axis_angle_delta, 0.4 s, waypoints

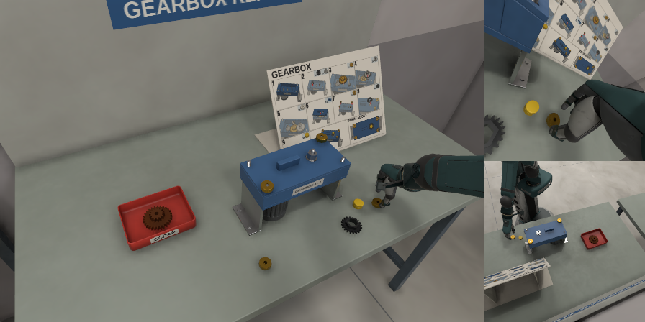R 284 -517 40, 0 0 -100, 37 -93 0, 24, tips 15 19 124, 15 74 125, 6 44 74. Base. Camera 369 170 699, 32 -65 -69, -88 -47 3

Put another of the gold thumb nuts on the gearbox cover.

position: 0.0 0.1 -2.3; rotation: -0.82 0.11 0.56 0.1; gripper: 2.4; thumb: 0.0 0.0 0.0; middle: 0.0 0.0 0.0
base: 0.0 0.0 0.0
